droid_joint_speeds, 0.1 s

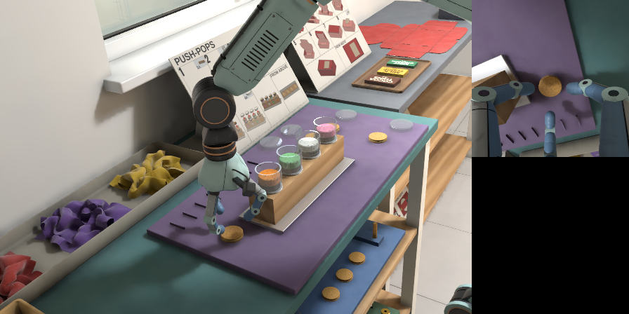R joints -37 48 83 -7 43 4, 444 359 55, 0 0 -100, 79 62 0, 56, tips 0 -36 137, 31 18 138, -31 18 137. Torso joints 280. Base. Camera -99 985 651, 55 -68 -48, -81 -58 -10

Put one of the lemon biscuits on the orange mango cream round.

[0.02, 0.24, -0.08, -0.02, -0.16, 0.01, 0.61, 0.000, 0.000, 0.000, 0.000, 0.000, 0.000, 0.000, 0.000, 0.000, 0.000, 0.000, 0.000, 0.00]
